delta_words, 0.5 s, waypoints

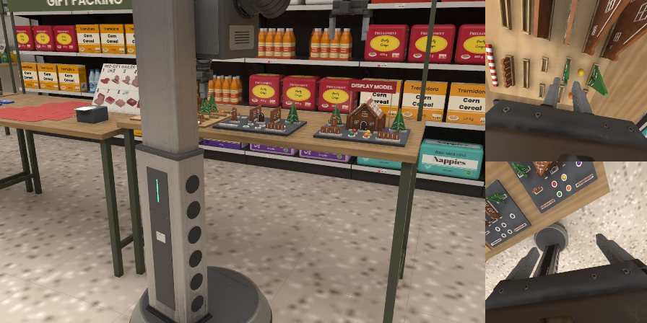R 366 37 1540, 0 100 0, 76 0 -65, 110. L -190 328 2095, 0 100 0, 43 0 90, 24. Base. Camera 1285, 0 31 95, 100 0 0

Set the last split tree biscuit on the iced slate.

R right 0 L down 36 B500500500
